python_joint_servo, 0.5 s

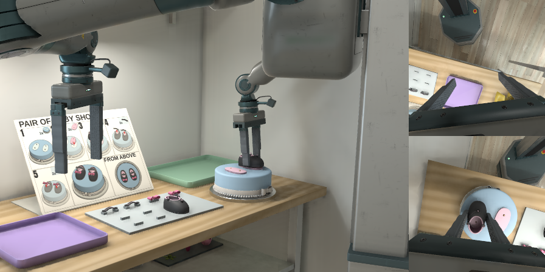R joints -6 81 -32 88 83 -58 21, 331 -668 107, -10 4 -99, 33 95 0, 54. L joints 73 36 -91 117 -107 87 -98, 504 137 265, 0 0 -100, 0 100 0, 128. Torso joints 945. Base. Camera -131 1167 549, 32 -93 -19, -94 -33 2
right.servo_j([-0.109, 1.420, -0.551, 1.544, 1.450, -1.011, 0.371])
right.gripper.move(0.054)
left.servo_j([1.279, 0.631, -1.585, 2.043, -1.866, 1.513, -1.719])
left.gripper.move(0.128)
torso.move(0.945)
base.move(0.000, 0.000, 0.000)

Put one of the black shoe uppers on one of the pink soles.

right.servo_j([-0.220, 1.490, -0.577, 1.629, 1.393, -0.774, 0.483])
right.gripper.move(0.048)
